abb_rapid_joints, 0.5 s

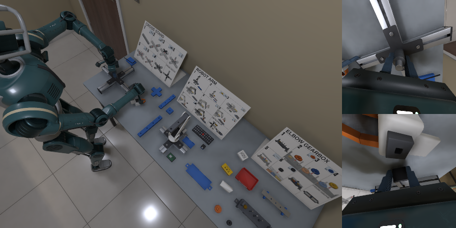R joints 42 -11 -28 46 -134 86 91, 483 80 23, -23 52 -82, -91 -41 0, 38. L joints 74 52 -98 107 -106 74 -130, 413 231 85, -1 0 -100, 14 99 0, 29. Torso joints 467. Base. Camera 438 -701 1158, 20 41 -89, 93 -35 5
T_ROB_R: MoveAbsJ [41.7,-10.6,-28.3,45.7,-134.2,85.9,91.1], vmax, fine, tool0;
T_ROB_R: g_MoveTo 37.6;
T_ROB_L: MoveAbsJ [74.4,52.2,-98.2,107.2,-105.5,73.9,-130.3], vmax, fine, tool0;
T_ROB_L: g_MoveTo 28.7;
Set_torso [467.0];
Set_base [0.0,0.0,0.0];

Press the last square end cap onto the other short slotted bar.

T_ROB_R: MoveAbsJ [42.1,-9.7,-27.8,44.9,-132.5,86.0,89.4], vmax, fine, tool0;
T_ROB_R: g_MoveTo 27.6;
T_ROB_L: MoveAbsJ [74.5,51.2,-98.2,106.9,-105.5,74.0,-130.3], vmax, fine, tool0;
T_ROB_L: g_MoveTo 15.9;
Set_base [-0.1,0.3,0.0];
